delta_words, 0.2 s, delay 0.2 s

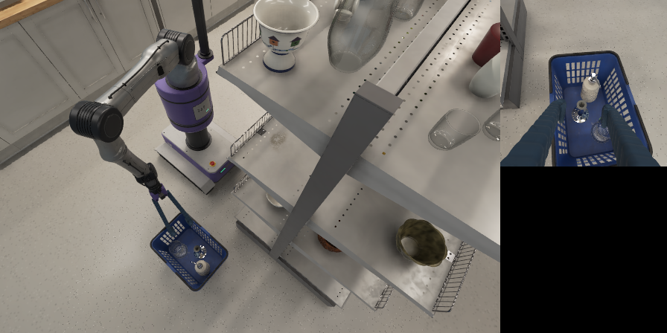R -372 1469 380, 28 87 -41, -82 -1 -57, 81. Camera 1849, 2 88 47, 100 -2 0

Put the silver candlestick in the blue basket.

R up 5 away 6 tipaway 1 ccw 1
